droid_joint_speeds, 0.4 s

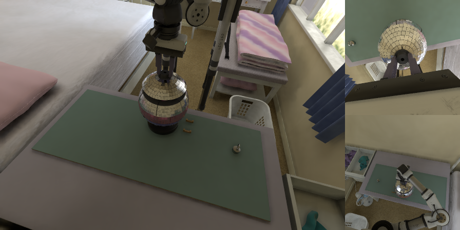R joints 67 106 -75 120 -69 95 57, 631 -23 288, 0 -1 -100, 0 -100 1, 29. Torso joints 642. Base. Camera 1069 97 604, -63 -12 -76, -26 96 7

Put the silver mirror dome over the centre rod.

[0.00, -0.03, -0.05, 0.03, -0.05, -0.03, 0.01, 1.00, 0.000, 0.000, 0.000, 0.000]
